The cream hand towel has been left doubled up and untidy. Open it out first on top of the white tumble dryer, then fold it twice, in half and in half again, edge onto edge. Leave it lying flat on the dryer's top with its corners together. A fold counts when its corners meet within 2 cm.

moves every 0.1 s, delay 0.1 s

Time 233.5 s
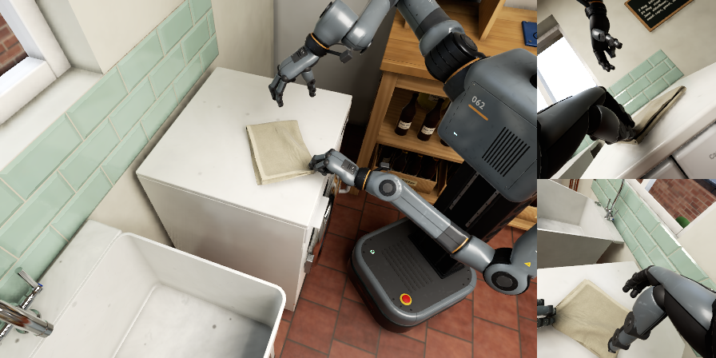C553 R515651432500600500403500476078t513491623i527586625m506586625r487541562e596612508 L533697407436567537558574467000t517463625i524448625m506448626r486457556e645703327

R496507491503490498500t503513501i499490500m500495500r500499504
R494508488504488497500t501511500i500495500m500495500
R493510486504485497500t500511500i500497500
R493511484504483497500t500511500
R493511484505483496500t500499500
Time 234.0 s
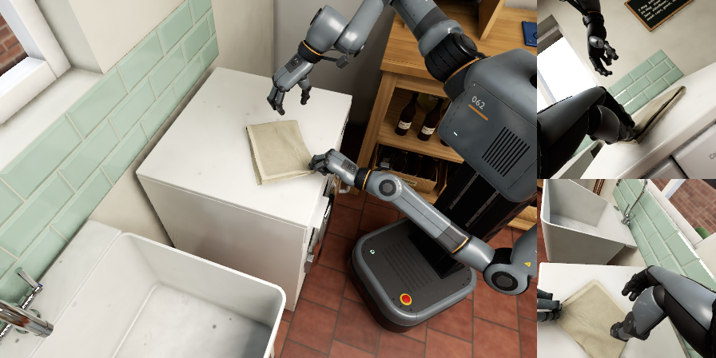C553 R512655426504600507411507455049t517511624i526576625m506576625r487540567e588609504 L533697407436567536558574467000t517463625i524448625m506448626r486457556e645703327

R493512484505482496500t500506500i500495500m500495499r500500499
R493512484504482497500t500502500i500499500m500499500r500500501
R493511484504483497500t500505500r500500501
R493511484505483497500t500503500m500502500
R493511484505483497500
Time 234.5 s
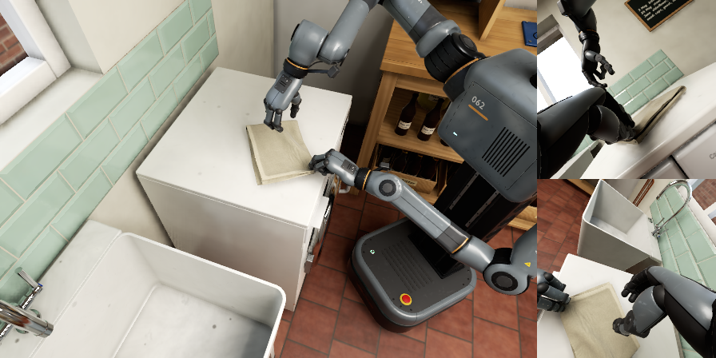C553 R508661419507598517429516432041t517516624i526574625m506574625r487540567e578605497 L533697407436567536558574467000t517463625i524448625m506448626r486457556e645703327

R493511483504483496500
R494511483504483496500
R494512484505483497500e480494477
R493511485505482497500
R493511484505482497500
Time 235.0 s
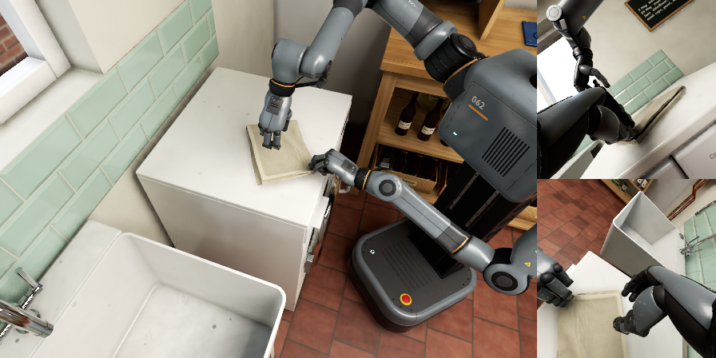C553 R504668409505596529459529413040t517518624i526575625m506575625r487540567e564602483 L533697407436567536558574467000t517463625i524448625m506448626r486457556e645703327

R494512484505483496500
R494511484504483496500
R494512484504483497500
R494513486504483497500
R495514488505483497500
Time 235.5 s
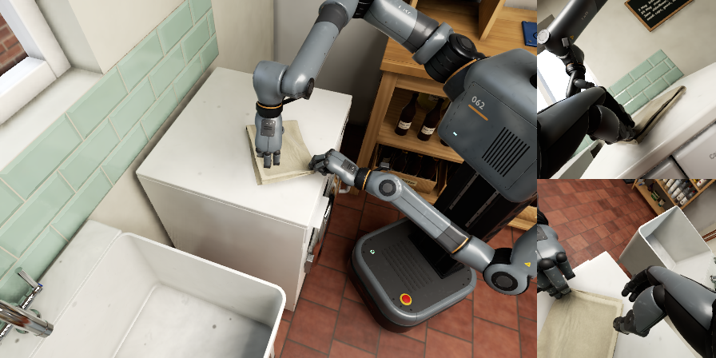C553 R501674402501593538488537408040t517518624i526575625m506575625r487540567e556603472 L533697407436567536558574467000t517463625i524448625m506448626r486457556e645703327

R496516490505485498500e489504477
R497520491505488499500
R497524495506489501500
R498526498506490501500
R499525499505491501500
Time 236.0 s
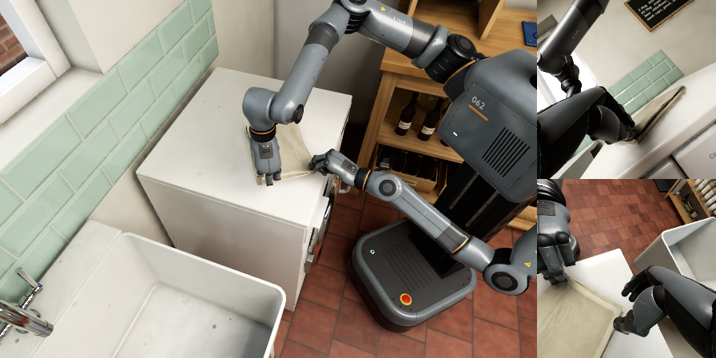C553 R498685397492588547516548414040t517518624i526575625m506575625r487540567e549608459 L533697407436567537558574467000t517463625i524448625m506448626r486457556e645703327

R499524500505492501500
R500518500503495501500
R500514501
R500511502
R500509502e499501498
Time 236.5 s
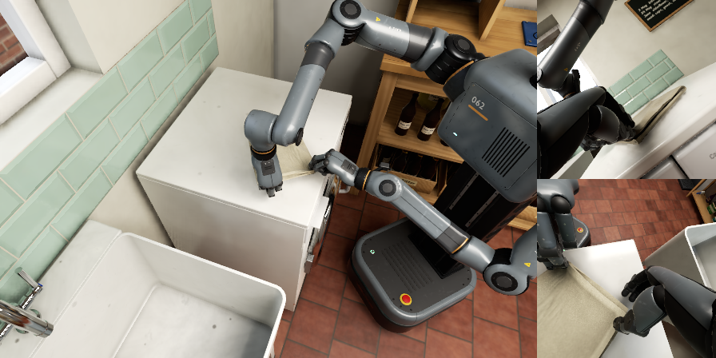C553 R497695397486585551523553418040t517518624i526575625m506575625r487540567e547612456 L533697407436567537558574467000t517463625i524448625m506448626r486457556e645703327

R500506501
hold
hold
hold
R500501502500505500500
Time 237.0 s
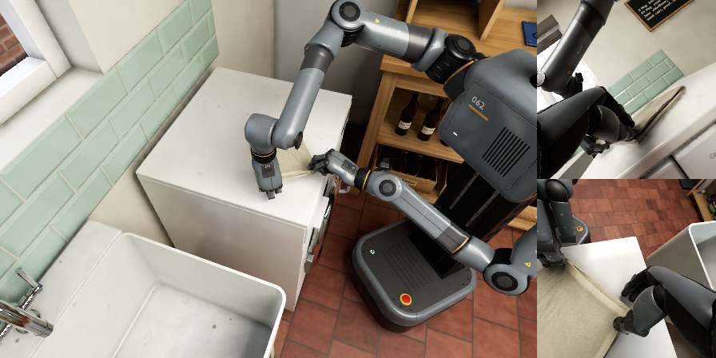C553 R497698397486585551523553418040t517518624i526575625m506575625r487540567e547612455 L533697407436567537558574467000t517463625i524448625m506448626r486457556e645703327

R500503503500509500500
R500503504
R500501504500502500500
R499500503
hold
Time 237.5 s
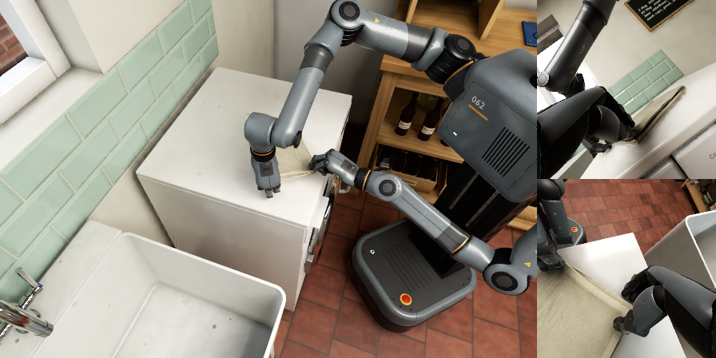C553 R497699399491585552516553417040t517518624i526575625m506575625r487540567e547612456 L533697407436567537558574467000t517463625i524448625m506448626r486457556e645703327

R500499501
R500498501
R500497501
R500496501
R500496501
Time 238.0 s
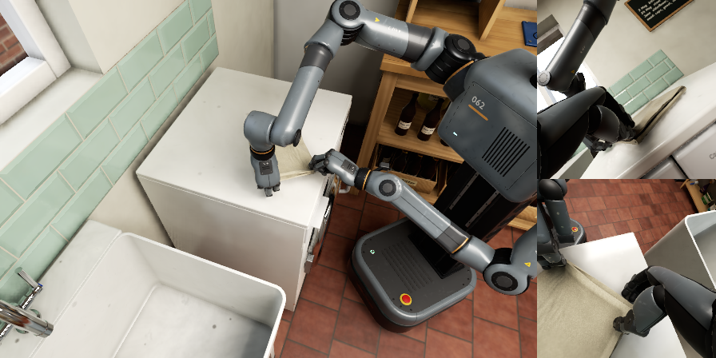C553 R497698400491585552516553416040t517518624i526575625m506575625r487540567e547612457 L533697407436567537558574467000t517463625i524448625m506448626r486457556e645703327

R500496501
R500496502
R499496502
hold
hold
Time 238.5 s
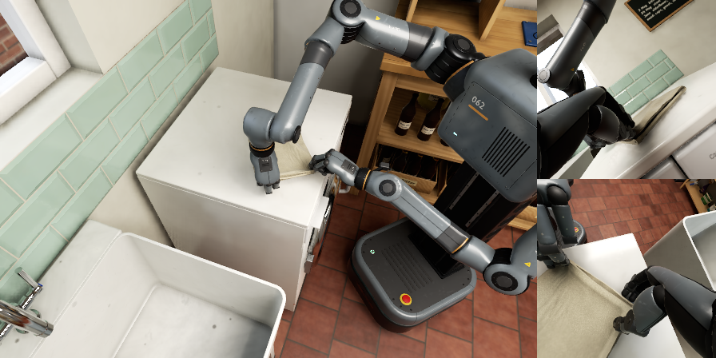C553 R496696401491585552516553417040t517518624i526575625m506575625r487540567e548611458 L533697407436567537558574467000t517463625i524448625m506448626r486457556e645703327

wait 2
R500498502 L498498500
R500496504 L497496500
R499495504 L496496500
R499495504 L496496501
R498496505 L497496501
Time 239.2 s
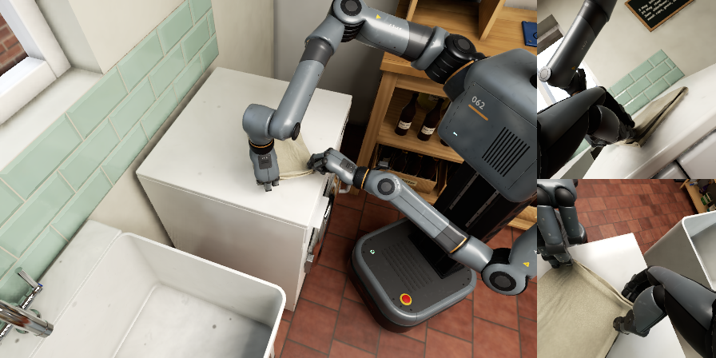C553 R496694402491585552516553416040t517518624i526575625m506575625r487540567e548611459 L531695408436567537558574467000t517463625i524448625m506448626r486457556e643702326

R499497505 L497497500
R499498504 L498498500
R500500502
R500502502497500500500
R500504502495500499500
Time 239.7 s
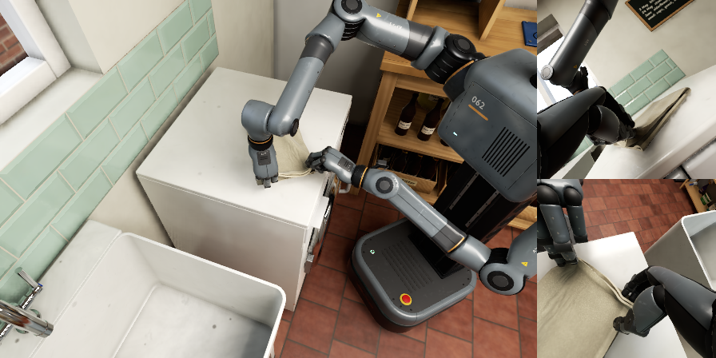C553 R496694404491586550516551416040t517518624i526575625m506575625r487540567e549611461 L531695408436567537558574467000t517463625i524448625m506448626r486457556e641702326

R499505503494500499500
R499506503493501499500
R500505502493500499500
R500504501493500498500
R500502501496500499500
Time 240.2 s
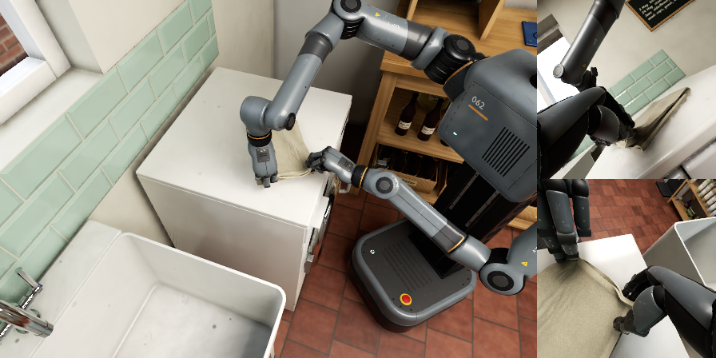C553 R495696405492591541517541410040t517518624i526575625m506575625r487540567e550613465 L531695408436567537558574467000t517463625i524448625m506448626r486457556e641702326

Re501497500
hold
hold
hold
hold
R500501499499500500500t500506500i500495500m500495500
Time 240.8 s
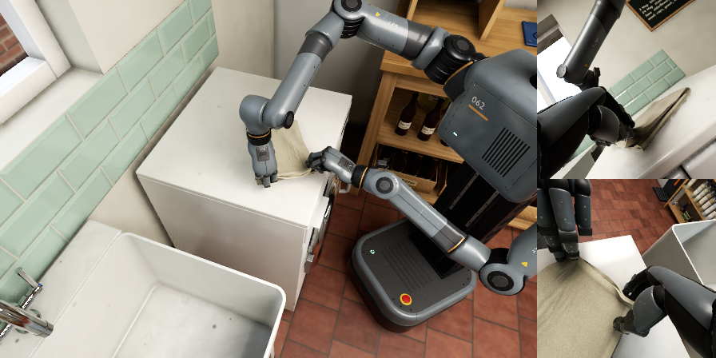C553 R495697405493592538517539410040t517518624i526575625m506575625r487540567e550612466 L531695408436567537558574467000t517463625i524448625m506448626r486457556e641702326

R501502497
R501502497499500499500t500506500i500495500m500495500
R501501497498500499500t500505500i500495500m500495500
R501501498t500505500i500495500m500495500
R501501498498500500500t500505500i500495500m500495500
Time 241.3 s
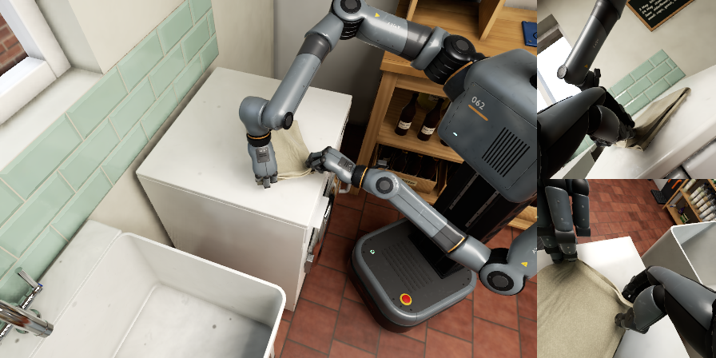C553 R496698404494593536517537409024t517527624i525567625m506567625r487540567e550613466 L531695408436567537558574467000t517463625i524448625m506448626r486457556e641702326

R501501498t500505500i500495500m500495500
R500501498499500500500t500505500i500495500m500495500
R500502498498500500500t500505500i500495500m500495500
R501501498t500506500i499495500m500495500
R501501498499500499500t500506500i499495500m500495500
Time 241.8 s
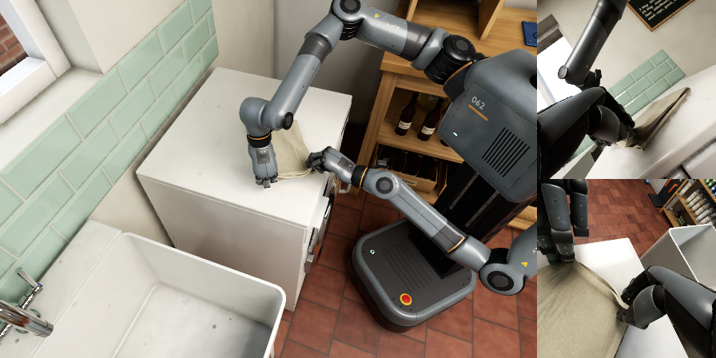C553 R496699403494594533517534407010t517533624i525560625m506560625r487540567e550614466 L531695408436567537558574467000t517463625i524448625m506448626r486457556e641702326

R500501498499500499500t500506500i499494500m500495500
R500501498499500500500t500506500i499494500m500495500
R501500498t500508499i499493499m500494499
Rt500504498i499491498m500493499
Rt500504498i500495499m500493499
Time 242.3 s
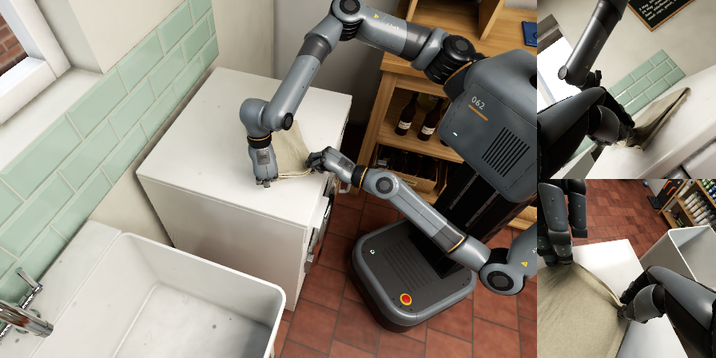C553 R496699402494595532517533407002t517536625i524555626m506555626r487540567e550614466 L531695408436567537558574467000t517463625i524448625m506448626r486457556e641702326

Rt500508498m500497499
Rt501513497i500495498m500498498r500500499
Rt502517496i499493498m500496497r500500497
R500500500t502519494i499492496m500494496
R500499500501500500500i499491497r500500497
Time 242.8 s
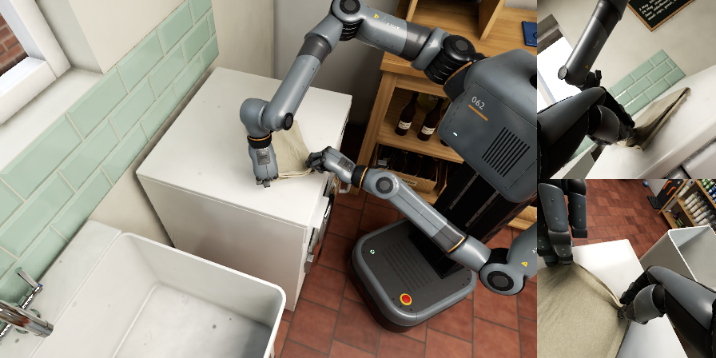C553 R496699402494595532517533407001t516536625i524554626m506554626r487540565e550614466 L531695408436567537558574467000t517463625i524448625m506448626r486457556e641702326

R500497499506500501500r500500497 L501498500
R500494497511500502500t502517495r500500497 L502497500
R501492497513500503500r500500497 L502496501
R500491497513500503500r500500497 L502495501
R499492498514500503500 L501494502
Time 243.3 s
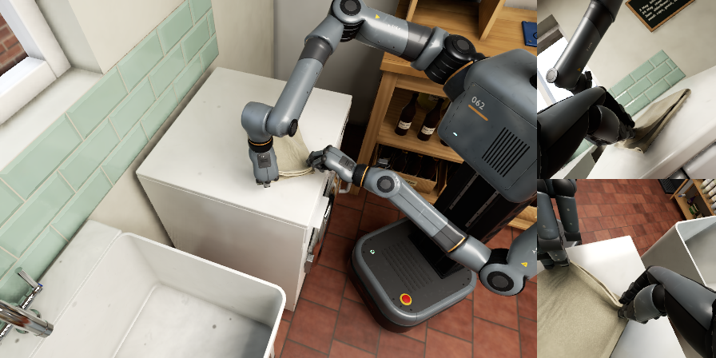C553 R496696401491588547516547413000t516537625i524554626m506554625r487540561e549612462 L531693408436567537558574467000t517463625i524448625m506448626r486457556e641702326

R498492497514500503500m500493497r500501497e496493477 L500496501499500499500
R497493496513499503500e496494476 L499497501
R496495496511499502500e497497479 L499497500
R496498497509500502500r500501499 L499498500
R497500498507500502500 L498499499
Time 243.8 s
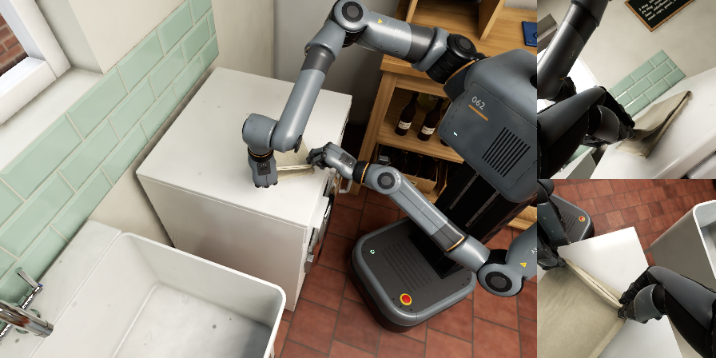C553 R494692400488573567514568428000t516537625i524554626m506554625r487541557e546610449 L531691408436568536559573466000t517463625i524448625m506448626r486457556e639701325

R498500499504500501500r500501499
hold
hold
R501500500
R500501500 L501501500
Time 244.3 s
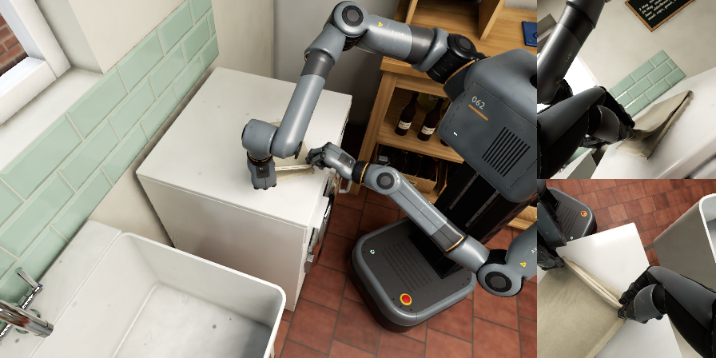C553 R494692400487571569513570430000t516537625i524554626m506554625r486542556e546610447 L530691408436568536559573466000t517463625i524448625m506448626r486457556e639700325

R500504499501500500500 L501503500
R501507498502500500500 L501506499
R501508497503500501500 L501507498501500500500
R501509497 L502507498501500501500
R501508497502500500500 L502507499
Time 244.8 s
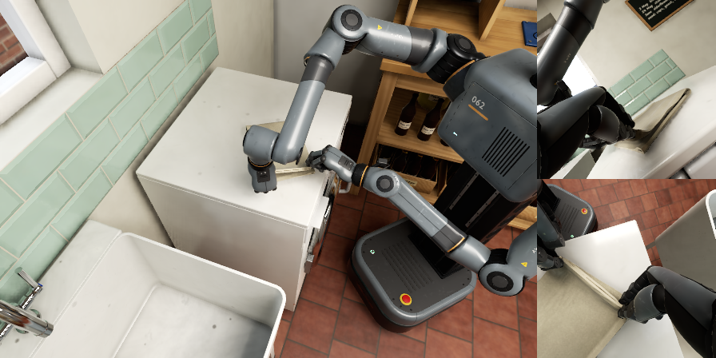C553 R494696399487569572512573433000t516537625i524554626m506553625r486542556e545612444 L531694408436567537559574467000t517463625i524448625m506448626r486457556e642702326

R500507498502500500500 L502507499
R500506498 L501505499
R501505499 L501504499
L501502500
R500501500
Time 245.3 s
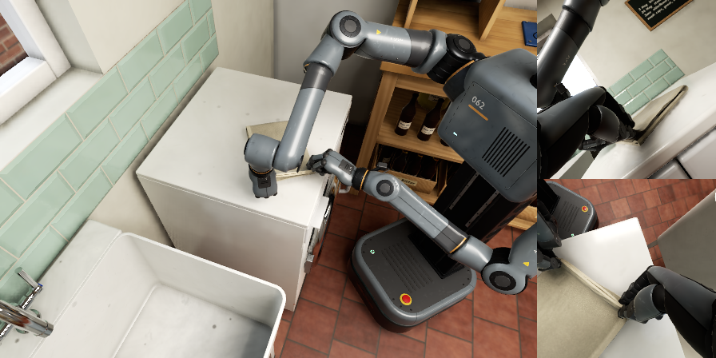C553 R494699398487567573512574434000t516537625i524554626m506553625r486542556e545613442 L531697407436567537558574467000t517463625i524448625m506448626r486457556e644702327

L500500500
hold
hold
Lt501490496i500503498m500502497r500501502
L500499501t500502498i501491501m500492499r500501505
Lt500510499i501485501m500485500r500503507
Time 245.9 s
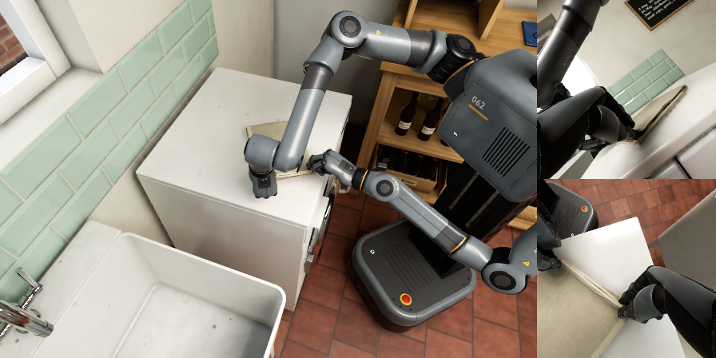C553 R494699398487567573512574434000t516537625i524554626m506553625r486542556e545614442 L531697407436567537558574467000t517464625i524448625m506447625r486457557e644703327

L500498500t500511499i502483500m500485500r500501506
L500498499i501488499r500501505
L501498498i501494498m500497499r500500504
L502498497t500501500i500499499
L503499497m500501500
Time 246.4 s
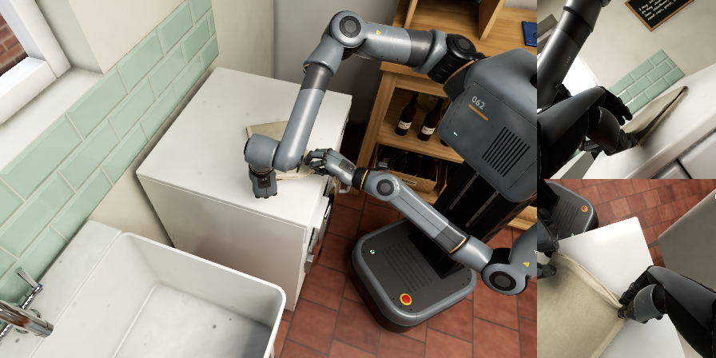C553 R494699398487567573512574434000t516537625i524554626m506553625r486542556e545614442 L532696407436567537558574467027t517475624i525431625m506431624r487459566e643702327

L503500497
L504500496
L505501495
L506503494e506501495
L506502494e506501493
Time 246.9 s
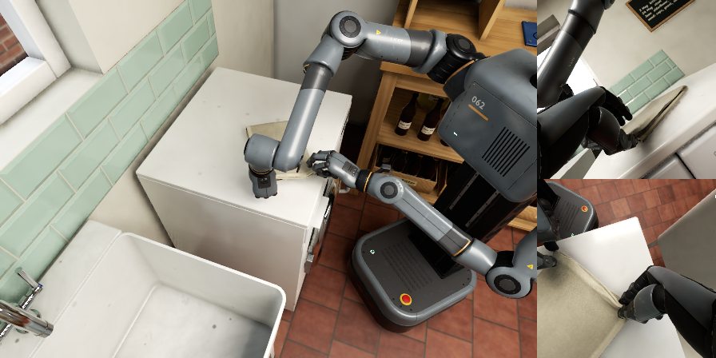C553 R494699398487567573512574434000t516537625i524554626m506553625r486542556e545614442 L534696405436567537558574467026t517475624i525432625m506432625r487459567e645702325

L508499493e507500492
L510495491e507498489
L510491491e506497487
L507494494e503498491
Le501499496
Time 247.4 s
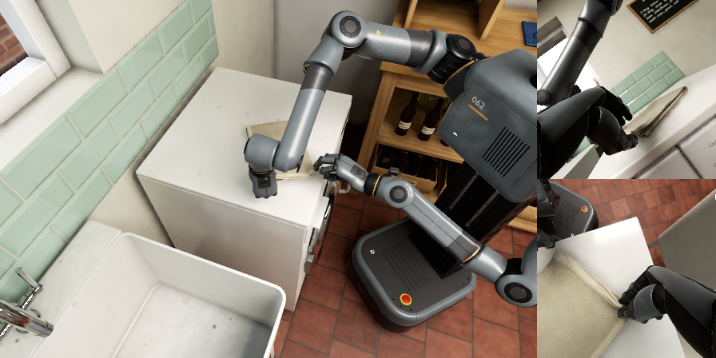C553 R494699398487567573512574434000t516537625i524554626m506553625r486542556e545614442 L538694400436567537558574467026t517475624i525432625m506432625r487459567e649702319

L500500500
hold
hold
Le493495490
Le486489480
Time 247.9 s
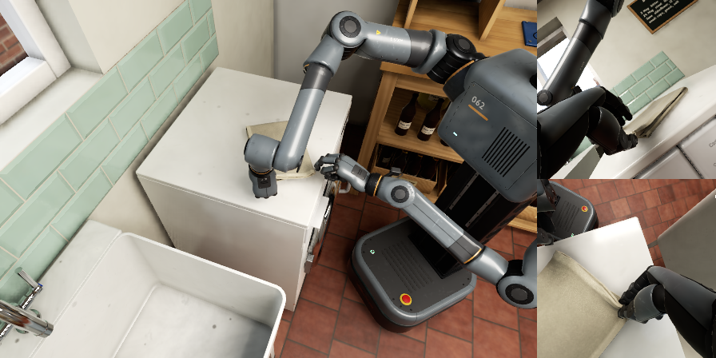C553 R494699398487567573512574434000t516537625i524554626m506553625r486542556e545614442 L539694400436567537558574467026t517475624i525432625m506432625r487459567e649702318

Le482484476
Le481482476
L500500500e480480477
Le478477477
L500500500e477474478
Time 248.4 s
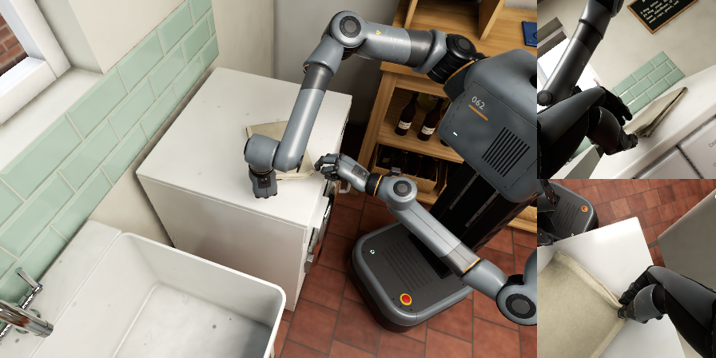C553 R494699398487567573512574434000t516537625i524554626m506553625r486542556e545614442 L538694400435567536558574467026t517475624i525432625m506432625r487459567e640693307

Le475472479
R500499500t502516495i499492497m500494497 L501500499e478473483
R500498501t501506497i500502500m500502499r500499503 L503497498500500499500e487481487
R500497502t501493498i501511499m500512499r500499505 L505493495499500498500
R501497502t501487498i501515499m500515499r500497507 L507489491498500497500
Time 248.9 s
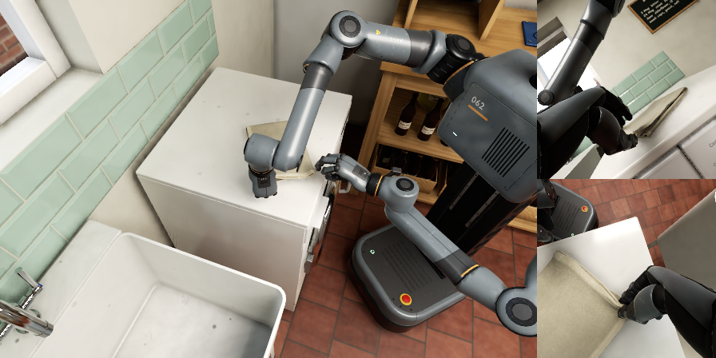C553 R494699399487567573512574434002t516537625i524556626m506555625r487542558e545613442 L539693399436568536559574467026t517475624i525432625m506432625r487459567e629680297

R501497500t501485499i501515500m500514500r500498507 L509485488498501496500
R500497499t500491500i501508499m500507500r500500505 L512483485497500495500
R500497498r500501503 L514479482497500494500
R501498498 L515477481496500493500e500461476
R502498497t500501500 L515476480496500493500e502458477
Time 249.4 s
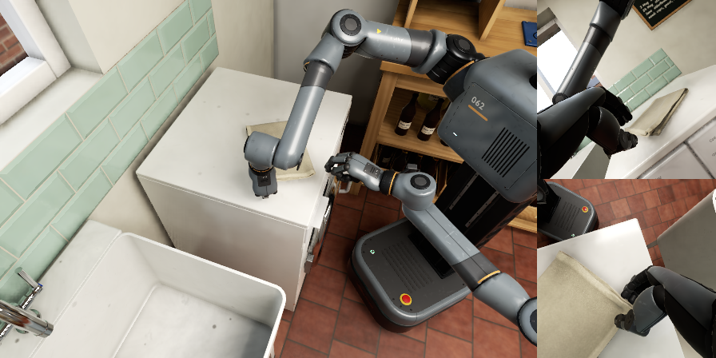C553 R494697398487567573512574434031t517523623i526570624m506570624r487540566e545613443 L545684391442575533565566463026t517475624i525432625m506432625r487459567e628668287

R501498497 L515477480496500494500e505457479
R501499496 L515477481496500494500e507454480
R501501496 L514478482496500494500e509456484
R502502495 L513479483497500494500e512459487
R502502494 L512482486497500495500e511454490
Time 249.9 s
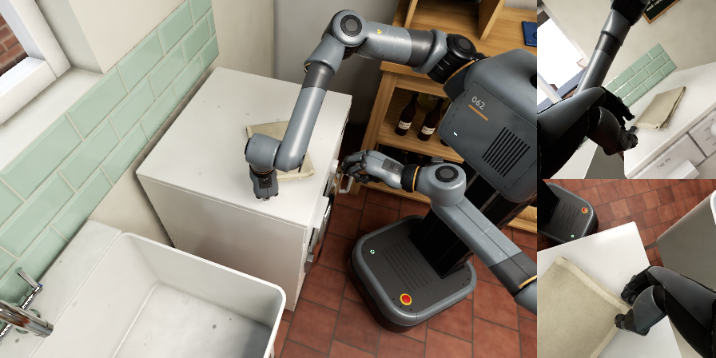C553 R495697396487567573512574434030t517524623i526570624m506570624r487540567e545613441 L554671380452584527573555459026t517475624i525432625m506432625r487459567e633641275

R503501492 L509486489498501496500e507439497
R503500491 L506491492498501497500e504435502
R503496491 L503494494499500498500e503448506
R503487491497500500500 L501497497e501472505
R504477492495500499500 Le500492502
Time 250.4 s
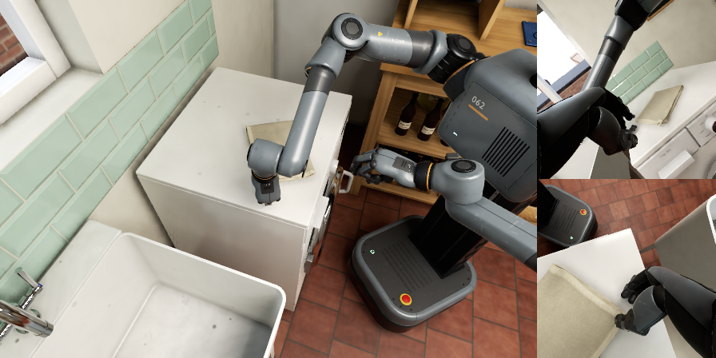C553 R497695391487568572513573433030t517524623i526570624m506570624r487540567e545612439 L558666375456586525575550457026t517475624i525432625m506432625r487459567e636614275

R505466497494500499500
R507460506495500499500e508478521
R509454515495500499500e511475528
R511454522494500499500e513477535
R511455529494500498500
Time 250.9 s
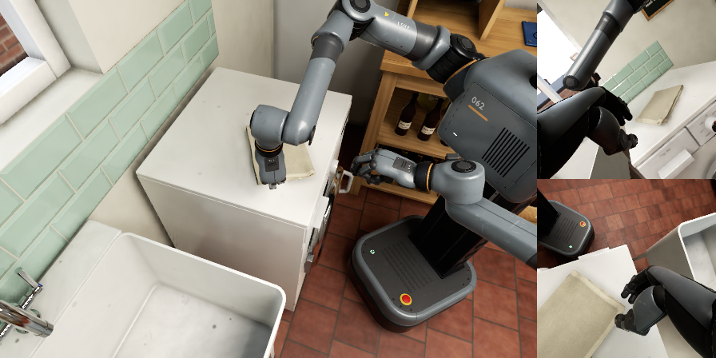C553 R501673395487576564514565425030t517524623i526570624m506570624r487540567e550601452 L558666375456586525575550457026t517475624i525432625m506432625r487459567e636614275

R511458534495501498500
R511462536495501498500
R510465537495500498500
R509468535495500498500
R508473532495501498500
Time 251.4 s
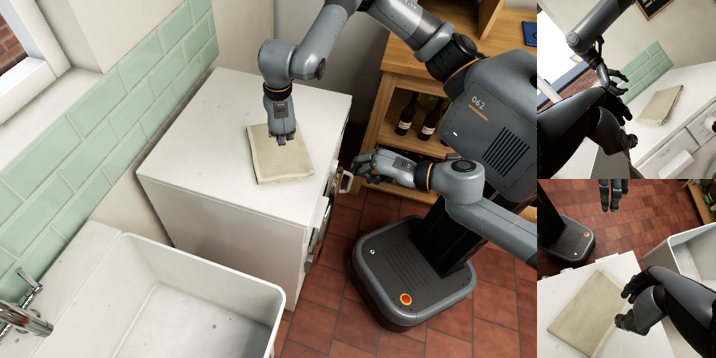C553 R507653414489583555515556418030t517524623i526570624m506570624r487540567e561597474 L558666376456586525575550457026t517475624i525432625m506432625r487459567e636614275

R506479525495501499500
R504486517496500499500
R502494508
hold
hold
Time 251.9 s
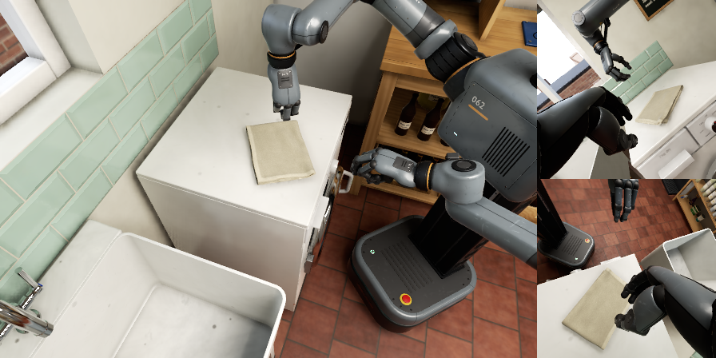C553 R509647422490586550516550415030t517524623i526570624m506570624r487540567e566597482 L558666376456586525575550457026t517475624i525432625m506432625r487459567e636614275

hold
hold
hold
hold
hold
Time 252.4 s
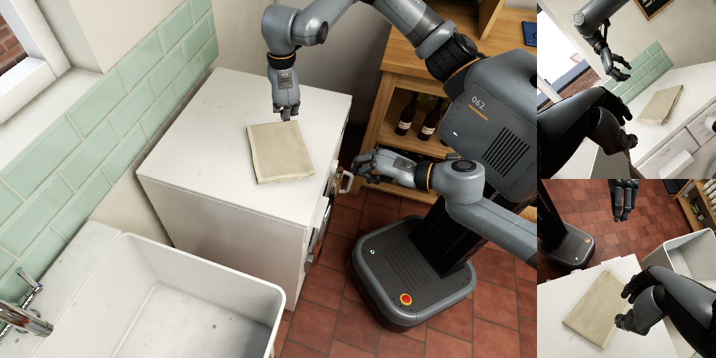C553 R509647422491586550516551415030t517524623i526570624m506570624r487540567e566597482 L558666375456586525575550457026t517475624i525432625m506432625r487459567e636614275

hold
hold
hold
hold
hold
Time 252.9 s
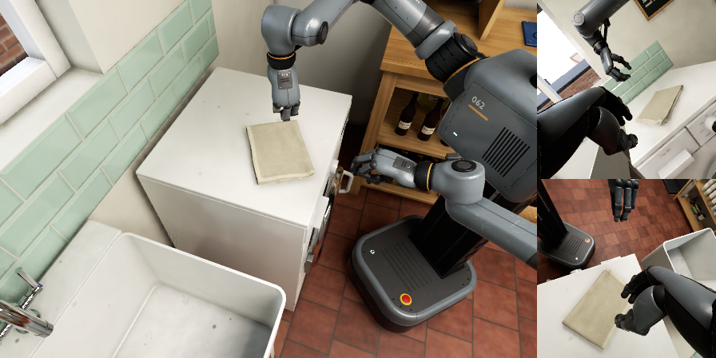C553 R509647422491586550516551415030t517524623i526570624m506570624r487540567e566597482 L558666375456586525575550457026t517475624i525432625m506432625r487459567e636614275

done
